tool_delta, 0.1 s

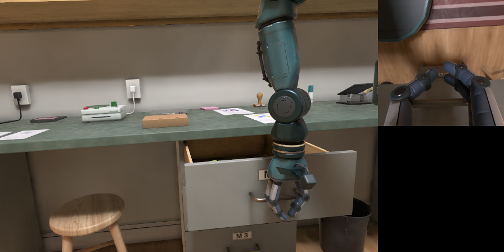R 192 280 456, 0 100 0, -100 0 -8, 6, tips 0 -11 122, 10 10 123, -10 10 123. Camera 336, -1 18 98, 100 5 0

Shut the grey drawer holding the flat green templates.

R490500500500496500500t500500500i500500500m500500500
